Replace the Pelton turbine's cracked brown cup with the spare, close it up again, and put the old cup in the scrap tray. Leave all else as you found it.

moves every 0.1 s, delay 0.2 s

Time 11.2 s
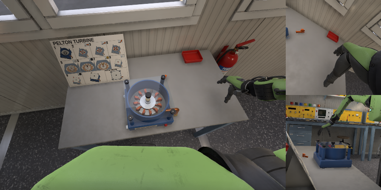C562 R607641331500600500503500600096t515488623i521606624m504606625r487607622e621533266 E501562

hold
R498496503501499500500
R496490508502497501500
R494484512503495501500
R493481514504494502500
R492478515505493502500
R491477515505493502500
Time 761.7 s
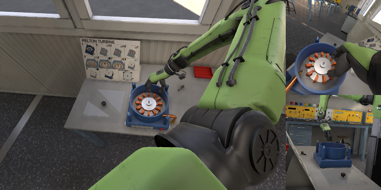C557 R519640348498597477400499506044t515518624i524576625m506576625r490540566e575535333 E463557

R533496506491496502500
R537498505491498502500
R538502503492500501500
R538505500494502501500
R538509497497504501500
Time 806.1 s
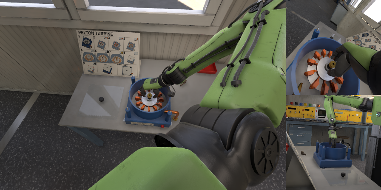C557 R509642340500600501403500524040t515519624i524574625m506575626r490540566e579536331 E463557

R500498499500482499500
R499498499502482499500
R499498499503483498500
R500499499503483498500
R500500499503483497500
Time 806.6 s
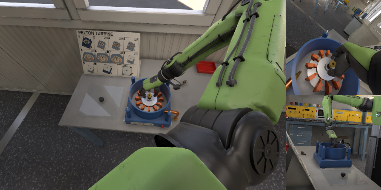C557 R509641339501600501400501492040t515519624i524574625m506575626r490540566e572531334 E463557

R499500499503483497500
R499499500502484498500
R500499500502484498500
R500500500501484498500
R500500500501485498500
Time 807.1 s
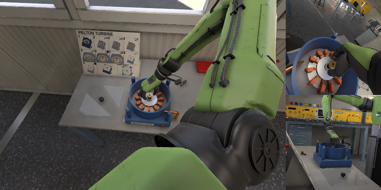C557 R510641339504600507408506462040t515519624i524574625m506575626r490540566e562527338 E463557

R499500500500485498500
R499500499500486498500
R500500500500486498500
R501500500500487499500
R500500500500488499500
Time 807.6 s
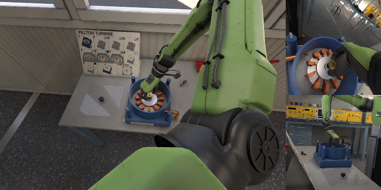C557 R510641339505599509422510439040t515519624i524574625m506575626r490540566e551524340 E463557

R500500499499493499500
hold
R500500500500500500500
Rt500505500i500496500m500495500
Ri500495500m500494500
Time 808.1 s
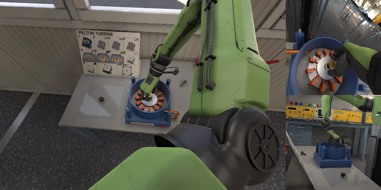C557 R510641339505599509431510428040t515519624i524574625m506575626r490540566e547524341 E463557

Rt500505500m500494500
Rt500505500i500495500m500494500
Rt500504500i500495500m500494500
Rt500504500i500495500m500494500
Rt500505500i500495500m500494500
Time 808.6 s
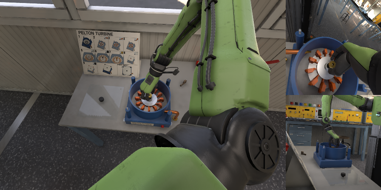C557 R510641339505599509431510428028t515525624i524569625m506567626r490540566e547524341 E463557

Rt500505500i500495500m500499499
R500500500500501500500t500500499i500495500m500500499
R500500500500505501500t500508498i499497499m500494498r500500499
R500500500501510501500t501515496i499495498m499490497r500500497
R500500500501513501500t502517495i499494497
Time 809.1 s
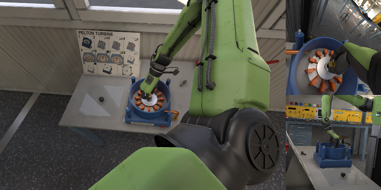C557 R510641339505599509429510430020t515528624i524562626m507564626r490540566e548524341 E463557

R500500500500513501500m499490496r500500497
R500500500500514501500i499493498r500500497
R500499500500515502500
R500499500499515502500r500500497
R500500500499515502500
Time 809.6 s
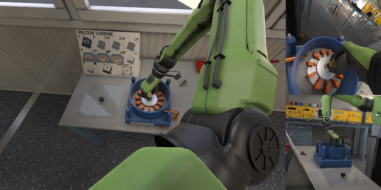C557 R510641339505600508414509450018t515530624i524562625m506563626r490540561e558526339 E463557

R500500500499516502500t501516495i498492497r500501497
R500500500498517502500t502518494i498491497m500489495
R500500501497517503500t501515496i498493498m500490496r500501498
R500500501497517503500t502516496i498492498r500501498
R500501501497517502500t502515496
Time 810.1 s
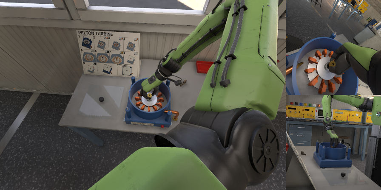C557 R510641339503600504403504478017t515530624i524562625m506563626r490541557e568529336 E463557

R500501500497517502500t502516495r500501499
R500502501497518502500
R500502501498518502500t502519494i499491497m500489496
R500503500501518500500t502521493
R500503500503518499500t502522493i498490497m500489496
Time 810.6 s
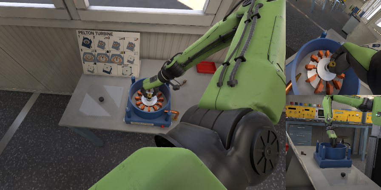C557 R509641340499600498400500509017t515529624i524562625m506562626r490543556e576534332 E463557

R500502499503518499500
R501501500501517499500i498491497
R501500500499517500500
R501500501497518501500
R501499501496518501500
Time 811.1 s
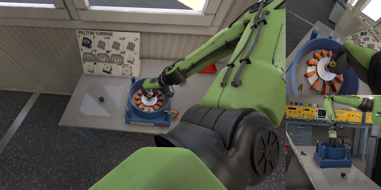C557 R509641340501600501409500541017t514529624i523561625m507562626r490543556e580537330 E463557

R501499501496517499500
R501499501496516498500t502516495i499493497m499492496
R500499501496516497500m499491496
R500499500497516496500
R499499500499516495500i498491497
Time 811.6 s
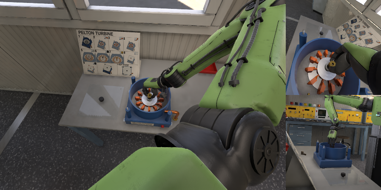C557 R509641340501600493426505567018t516530624i524562625m506562626r490543556e575534332 E463557

R498500500501516496500t500518494i498490497m500490496
R498500499503515497500t500520493i498489496m500489495
R499500499504514498500t500518494i498490497m500490496
R499500499504513500500t500515496i498492498m500492497
R500501499503513501500t500517494i498491497m500491496
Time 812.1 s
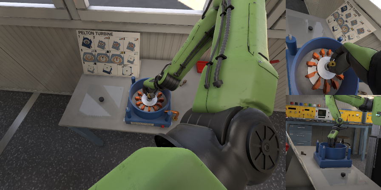C557 R509641340505600494448508585017t516530624i524562625m506562626r490543556e555528340 E463557

R500502499503512502500t501520494i498491497m500490496
R500501499502507501500t501518494i498492497m499491496
R500501499501503500500t501516495i499494498m499492497
Rt502516495
Ri499493498
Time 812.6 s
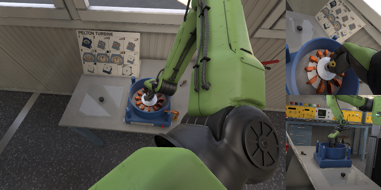C557 R509641341502600498462503593018t514529624i524562625m506562626r490543556e545528343 E463557

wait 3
R500501500t502518494i498492497m500491496
Rt503520494i498491497m500490496
Rt503522493i498490497m500489496
hold
hold
Rt501511497i499495498m500494498
Rt500499500i500500499m500499500
Rt500498500i500501500m500501500
Rt500498500i500503500m500503500
Rt500497500i500504501m500504500
Rt500493500i500508500m500510499r500499502
Rt500493500i500509500m500510499r500499505
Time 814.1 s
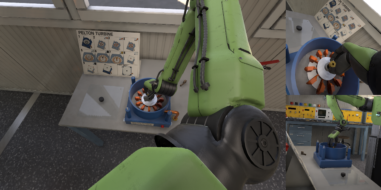C557 R509641340503600498462503593022t514527624i524564625m506565626r490543556e544528343 E463557

Rt501495500m500507499r500499505
Rm500502500r500499506
Rr500499505
R500500500499497499500r500499504
R500499500498492498500
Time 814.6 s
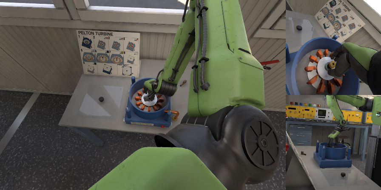C557 R509642340503600498462503593039t515520624i524574625m506574625r490541562e544528343 E463557

R500498501497489499500r500500501
R500498501496487499500r500500501
R500499500496486500500
R500499500497485502500
R501499500498485503500
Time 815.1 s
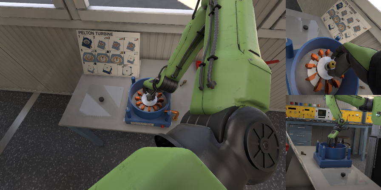C557 R509641340506600494447508584039t515520624i524574625m506574625r490540566e556528340 E463557

R501500500499485504500
R501500500501484504500
R500500499503484505500
R500501499504484504500
R500501499504483502500
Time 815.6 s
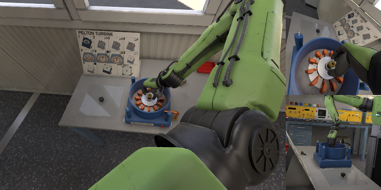C557 R509641340502600493425506566039t515520624i524574625m506574625r490540566e576535332 E463557

R500501499504483500500
R499502500504483499500
R499502500503483499500
R500502500501482500500
R500501500498482501500
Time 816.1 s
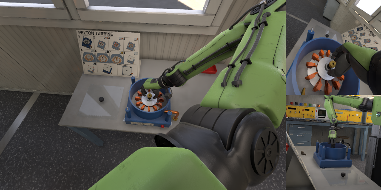C557 R509641340501600501408500540039t515520624i524574625m506574625r490540566e580537329 E463557

R500499501497482501500
R500498501498483501500
R500498500500483500500
R500498499501482499500
R500499499502482498500
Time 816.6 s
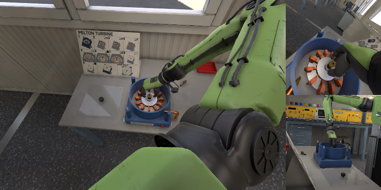C557 R509641340499600499400499509039t515520624i524574625m506574625r490540566e576534332 E463557

R500499499503483497500
R499499499503483497500
R499499499503483497500
R500500499503484498500
R500500500502484498500
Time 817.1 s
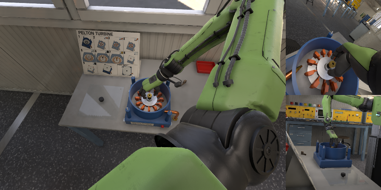C557 R510641339503600503402503479039t515520624i524574625m506574625r490540566e569530335 E463557

R500499500501484498500
R499499500501484498500
R499500499501485498500
R500501499501486498500
R500500500500486498500
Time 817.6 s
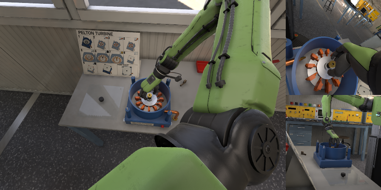C557 R510641339505600508414508449039t515520624i524574625m506574625r490540566e556525339 E463557

R500500500500486498500
R500500500499487499500
R500500500499491499500
hold
R500500500500499500500
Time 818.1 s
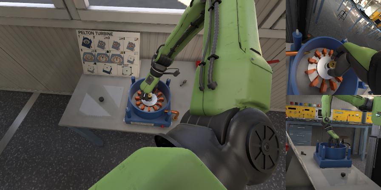C557 R510641339505599509430510430039t515520624i524574625m506574625r490540566e548524341 E463557

hold
Rt500505500i500496500m500495500
hold
Rt500505500i500496500m500495500
Rt500504500i500496500m500495500
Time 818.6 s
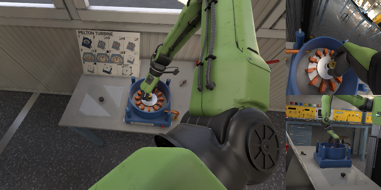C557 R510641339505599509431510428033t515523624i524571625m506570625r490540566e547524341 E463557

Rt500504500i500496500m500495500
Rt500504500i500496500m500495500
Rt500504500i500496500m500495500
Rt500504500i500496500m500500499
Rt500499500i500496500m500500499
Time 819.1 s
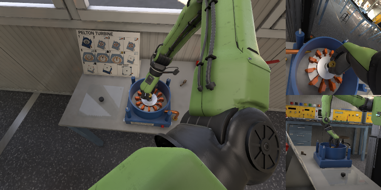C557 R510641339505599509431510428021t515529625i524564625m506565626r490540566e547524341 E463557

Rt500501499i499500500m500498499
Rt500509498i499497499m500493499r500500499
Rt501516496i499493498m500491498r500500497
R500500500500503500500m500491497
R500500500501507500500t501515496i499493498r500500497
R500500499501511501500r500500497
R500500499501513501500
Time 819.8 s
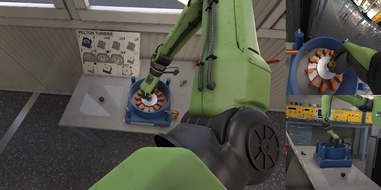C557 R510641339506599509428510432018t515530624i524563625m507564626r490540563e549524341 E463557

R501500500500514501500t502516495m499491496r500500497
R500500500500515502500
R500499500500515502500i499493498r500501497
R500499500499515502500t502517495
R500500500498516502500i499492497m500490496r500501498
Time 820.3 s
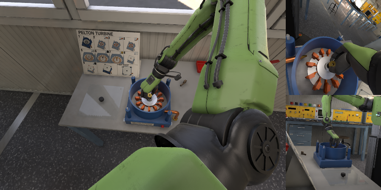C557 R510641339505600508412508452018t515530624i524563625m506564625r490541559e558526339 E463557

R500500500498517502500t503519494i498491497m499488495r500501498
R500499500498517503500
R500500500498517503500t504520493r500501499
R499500501497517503500i498491497
R499500501497517502500t503520493i498490497
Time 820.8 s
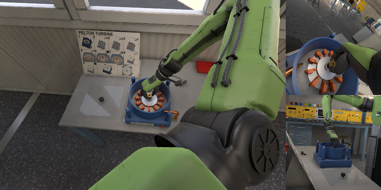C557 R510641339503600503402503481017t515531624i524563625m505563625r490542556e569530335 E463557

R500501500497517502500
R500502500497517502500
R499502500499518501500
R499502500502518500500
R500502499503518499500
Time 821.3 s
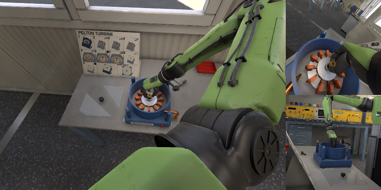C557 R509641340500600498400500509017t516530624i523562625m505562625r490543556e576534332 E463557

R500500499502518499500
R500499500500518499500
R501499500498517500500
R501499501497517501500
R501499501496517501500
